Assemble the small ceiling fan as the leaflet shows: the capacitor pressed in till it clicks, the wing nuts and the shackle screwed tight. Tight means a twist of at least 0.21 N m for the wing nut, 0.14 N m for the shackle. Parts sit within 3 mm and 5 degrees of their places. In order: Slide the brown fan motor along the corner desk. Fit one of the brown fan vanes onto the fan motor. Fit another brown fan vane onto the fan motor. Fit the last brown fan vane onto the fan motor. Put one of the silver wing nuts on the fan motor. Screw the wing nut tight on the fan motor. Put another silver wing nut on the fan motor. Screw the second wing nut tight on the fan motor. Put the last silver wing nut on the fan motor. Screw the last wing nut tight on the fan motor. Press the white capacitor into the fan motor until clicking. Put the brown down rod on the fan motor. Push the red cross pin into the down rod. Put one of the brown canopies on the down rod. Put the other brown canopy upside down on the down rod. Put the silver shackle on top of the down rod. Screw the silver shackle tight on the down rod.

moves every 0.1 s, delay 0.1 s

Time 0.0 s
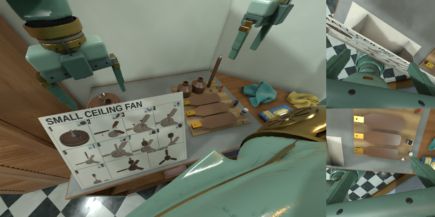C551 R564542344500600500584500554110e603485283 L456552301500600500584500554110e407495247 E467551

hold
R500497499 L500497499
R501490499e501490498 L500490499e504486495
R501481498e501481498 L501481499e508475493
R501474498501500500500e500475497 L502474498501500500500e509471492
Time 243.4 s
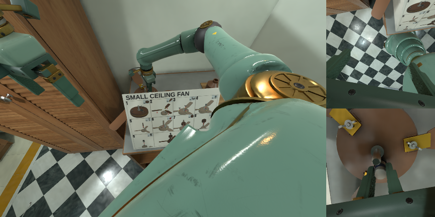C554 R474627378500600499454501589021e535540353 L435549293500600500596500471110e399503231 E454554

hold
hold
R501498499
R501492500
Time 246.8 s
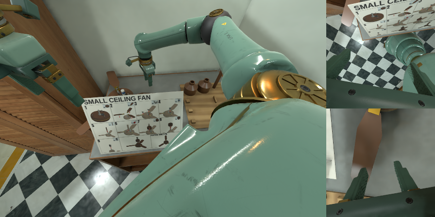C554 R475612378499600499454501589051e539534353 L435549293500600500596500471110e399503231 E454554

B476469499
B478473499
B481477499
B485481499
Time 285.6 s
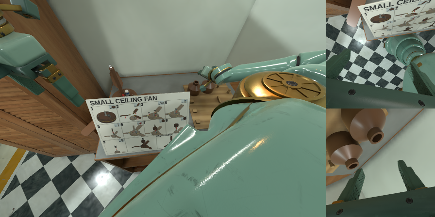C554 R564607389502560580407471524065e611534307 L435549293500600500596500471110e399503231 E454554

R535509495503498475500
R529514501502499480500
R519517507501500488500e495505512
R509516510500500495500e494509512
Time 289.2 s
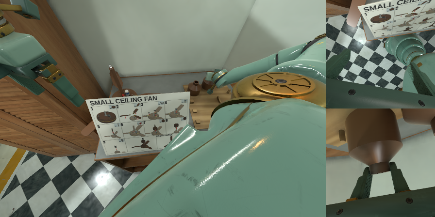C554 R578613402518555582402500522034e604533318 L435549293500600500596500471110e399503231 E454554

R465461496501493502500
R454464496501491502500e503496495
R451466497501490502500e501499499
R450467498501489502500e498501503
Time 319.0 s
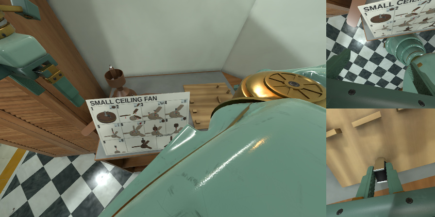C554 R616638354500600499501501600021e614536298 L435550293500600500596500471110e399503231 E454554

R501464501 L496501504500504500500
R499457502500499501500 L492504511500508500487
R490458502500495502500 L488507519501512499500
R478464500500489503500e501486488 L484510524501516499488
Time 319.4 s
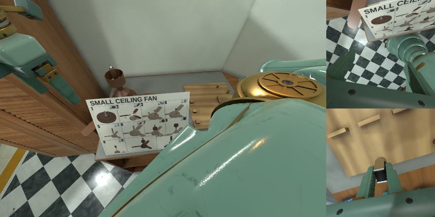C554 R616623354500600500499500600021e615527293 L433551297500600500593500463093e399507234 E454554

R464476499499482505500e501495493 L481510526501519500500
R452487498498475507500 L481510526501520500488
R445493499498471507500 L482511526502520499500
R443494498497471507500 L482511526502519499488
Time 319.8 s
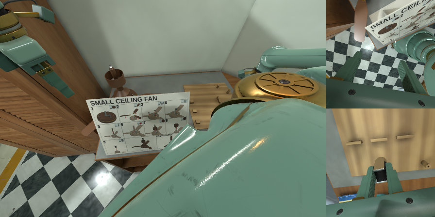C554 R599614354493600497470501595021e615526293 L425555308502600500579499439069e401516241 E454554

R441494498496471508500 L482510525501519501500
R441494499495470507500e493509527 L484509522499518503500
R443494498495470506500 L489507515498516506500
R446494497494471506500 L492504509497515509500
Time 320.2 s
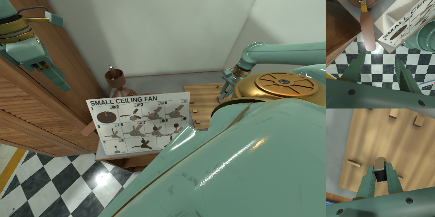C554 R574611353487598487432501574021e612528303 L418559317501600499560498420057e408522249 E454554

R446493494494471505500 L493500504497513512500
R446493494494471504500 L494498501497512514503
R447491495494471503500 L495498501497512515500
R448489495495472502500 L496498501497512516500
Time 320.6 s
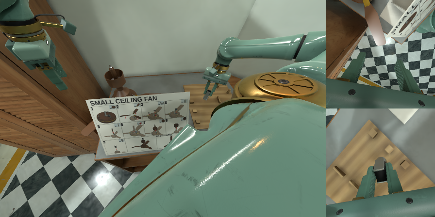C554 R551609351490596473408501538021e603532320 L415560319482598495543503410060e412521252 E454554

R453489498498474501500 L496498501498512516496
R459488501501475501500 L496497500499512515500
R461485502503475501500 L496497500500512515500
R461482502504476500500 L496497500500512515500
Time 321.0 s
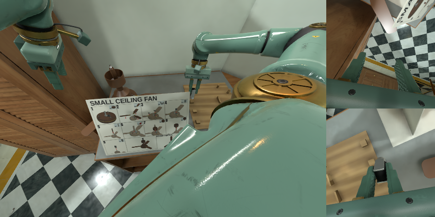C554 R532604351500595469400500500021e591536334 L414559320460592498524508403056e413521252 E454554

R460481502504476500500 L496497501501512515500
R459481502504476501500 L496497502501512515500
R460481502504475502500e464502522 L496497502502512515500e494500496
R461480501504475502500 L497497502503512514500e492500494
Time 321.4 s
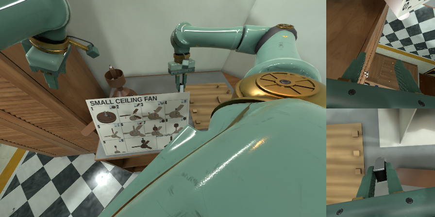C554 R515596352509597476407500464021e576539344 L412558320441580508504513401056e411521251 E454554

R460480501504476503500 L498497502504512514500
R459481502504476503500 L498498502504512514500
R458482502504476503500 L498497503505512514500
R458482502503476504500 L499497503506512514500
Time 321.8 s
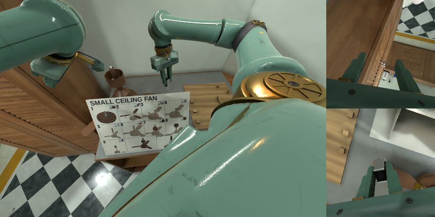C554 R497588353513598486426500433021e559539351 L411557322428565524483517403056e407524249 E454554

R458482502503475504500 L499497503506512514500
R457481502503475504500 L500496503507512513500
R457481503503476504500 L499496503508512513500
R458480503502476505500 L499496503508512513500
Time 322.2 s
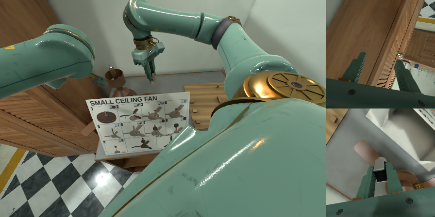C554 R479580354511599495455500410021e542537354 L410555323423547543462521410056e403528245 E454554

R459480503501476505500 L500496503509512512500e487513489
R459479502501476505500 L501496503510513512500e487512488
R458480502501475505500 L500496503510513511500e487506487
R458482503501476505500e464492493 L500495502510513511500
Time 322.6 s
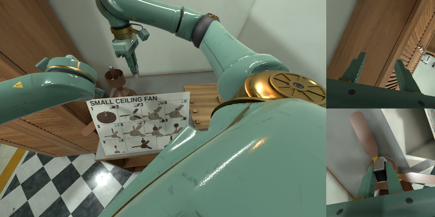C554 R461571355506600499490500400021e525536352 L410554325426526562442524422056e397532240 E454554

R465485503501480504500e471491493 L501495502511512510500
R475488502500485504500e479495494 L503495502512512510500
R487494501500492503500 L503496502511513509500
L503495502509514508500
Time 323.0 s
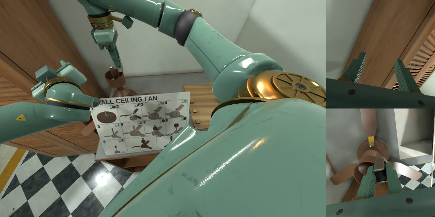C554 R447566356501600500517500402021e515533350 L411552326437504577426525438056e393531235 E454554

L504497501506515508500
R501500499500500500500 L504497501502516508500
L504498500499517508500
L504498500498518508500
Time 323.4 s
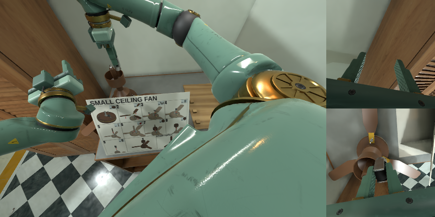C554 R447566356500600500518500402021e515533350 L412551327456492589411519458056e390524229 E454554

L505499499498518508500e496476484
L505499499498518508500
L504498499498517508500
L503498499499516508500e494493484
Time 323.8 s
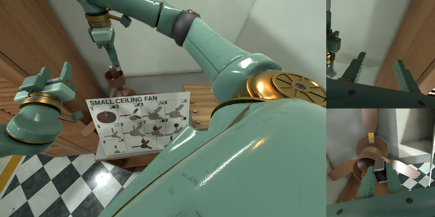C554 R447565356500600500518500402021e515533350 L414551327482491598402507482056e388515222 E454554

L503499499500513506500e492502485
L503500499500509504500
L501500500500504503500
hold
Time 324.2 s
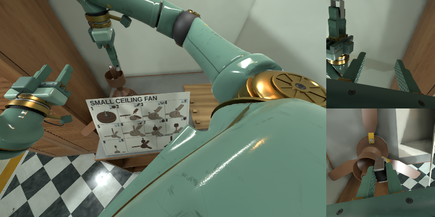C554 R447565356500600500518500402021e515533350 L415551326499491600400499498056e386516218 E454554

hold
L501499499
hold
B502503496
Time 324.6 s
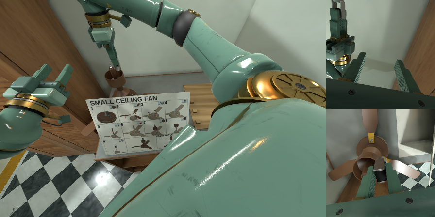C554 R447565356500600500518500402021e515533350 L415551326499491600400498499056e386516218 E454554

B505508490
B509513483
B513518476
B517523469
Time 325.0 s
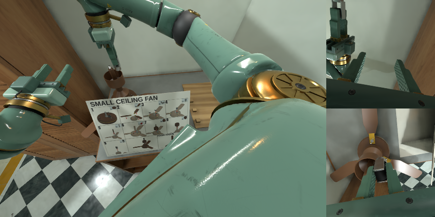C554 R447565356500600500518500402021e515533350 L415550326499491600400498499056e386516218 E454554

B519528463
B522531459
B524533457
B525534455
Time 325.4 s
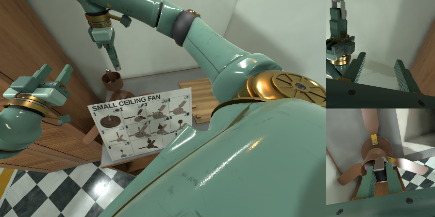C554 R447565356500600500518500402021e515533350 L415550327499491600400498499056e386516218 E454554

B525534453
B525534454
B524533456
B522531459
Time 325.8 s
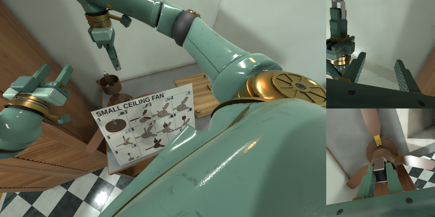C554 R447565356500600500518500402021e515533350 L415551327499491600400498499056e386516218 E454554

B520528463
B517525468
B514520474
B510515481
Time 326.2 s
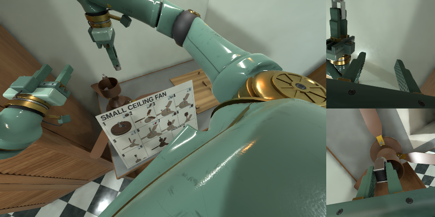C554 R447565356500600500518500402021e516533350 L416551327499491600400498499056e386516218 E454554

B506509488
hold
hold
hold
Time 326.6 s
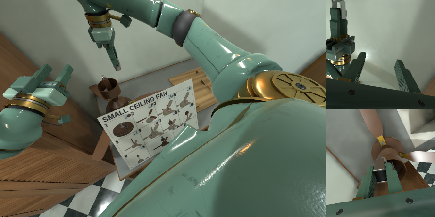C554 R447565356500600500518500402021e515533350 L415551326499491600400498499056e386516218 E454554

hold
R498499499 L500501499
R492498495 L501510499497503498500e495508495
R484497492 L501521499494507496500e493517492
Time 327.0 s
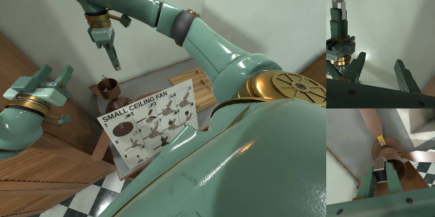C554 R445565356500600500518500402021e514533349 L416552326500493600400499500056e385517217 E454554

R478497489 L500531498492511494500e492519491
R476497488 L501538499491513493500e494519495
R479498489 L505538503490514496500e497519501
R482499491 L510535509491514499500e501518509
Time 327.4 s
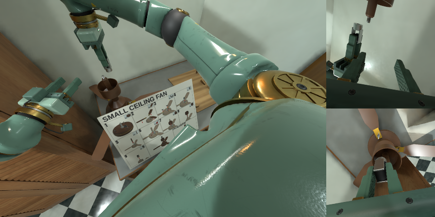C554 R436564351501600500518500402021e505531345 L417567327518505598402508517056e383525216 E454554

R484500492 L517530516494513504500e506515518
R487501492 L522528521496513507500e511515527
R493501495 L522521523498512507500e513513528
L520515524499509506500e515509528
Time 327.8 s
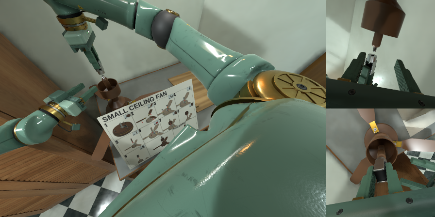C554 R430565348500600500518500402021e499531342 L424579335535513593406503535056e387532226 E454554

L517509524500505504500e516506526
L514506524500502502500
L511503522
L510502519
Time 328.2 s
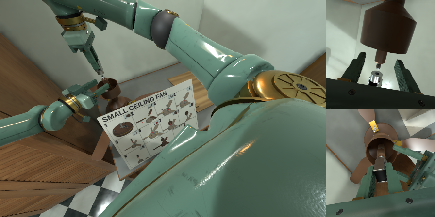C554 R430565348500600500518500402021e499532342 L430583346539515591408500540056e393535236 E454554

L508502515500500500500
L506501512
L502500506
L501500502
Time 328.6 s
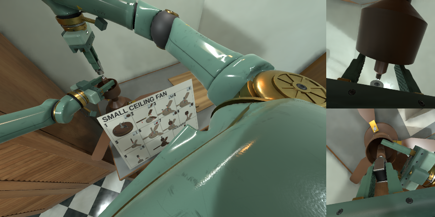C554 R430565348500600500518500402021e499532342 L433583351540515591408500540056e397537240 E454554

hold
hold
L500499499500500500460
L500499499500500500460
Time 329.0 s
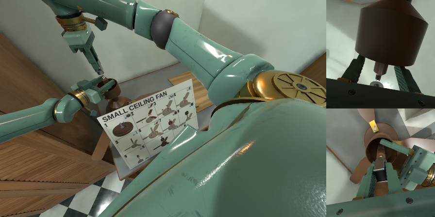C554 R430565348500600500518500402021e499532342 L433584351539515591408500540039e397537240 E454554

L500499499500500500461
hold
L501501500
L501503500
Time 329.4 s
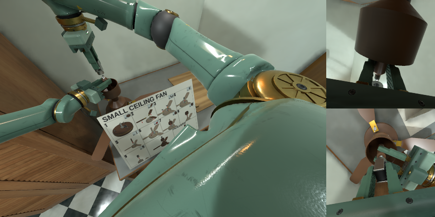C554 R430565348500600500518500402021e499532343 L433584351539515591408500540022e397537241 E454554

L501506499
hold
R500500500
hold
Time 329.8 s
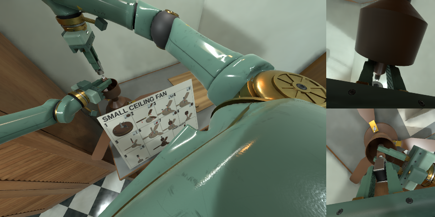C554 R430565348500600500518500402021e499532343 L433584351539514591408499540022e397538241 E454554

hold
hold
L500505499
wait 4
L501506500
hold
hold
hold
R500502501
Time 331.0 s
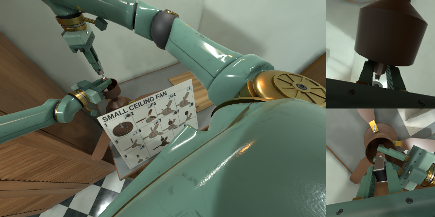C554 R430565348500600500518500402021e499532343 L433584351539514591408499540022e397538241 E454554

R501504501
R501505501
R500505500
R500504501
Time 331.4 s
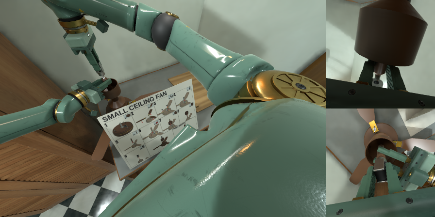C554 R431567348500600500518500402021e500533343 L433584351539514591408499540022e397538241 E454554

R500504501
R501505501
R501506500
R500505501 L501505499
